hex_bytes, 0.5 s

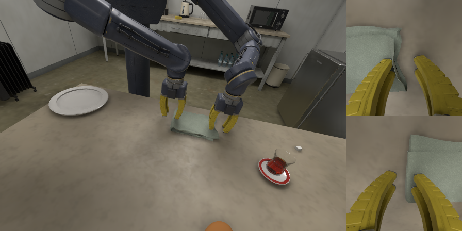R 31 418 540, 0 100 0, 97 0 -24, 33. L 234 442 501, -4 100 2, 99 5 -14, 41. Camera 453, 6 62 79, 100 -9 0

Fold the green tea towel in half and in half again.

800800800800800800B488BA9ED543800800800A31
